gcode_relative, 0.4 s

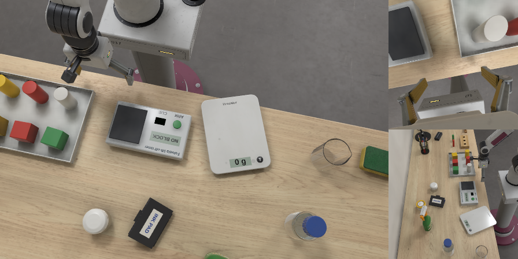R 319 -9 50, 0 0 -100, 0 -100 0, 144. Camera 658 323 903, -27 -5 -96, -21 98 0

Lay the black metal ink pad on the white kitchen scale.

G91 G1 X9.3 Y4.6 Z21.9 A0.7 B-1.1 C2.5 S144.0
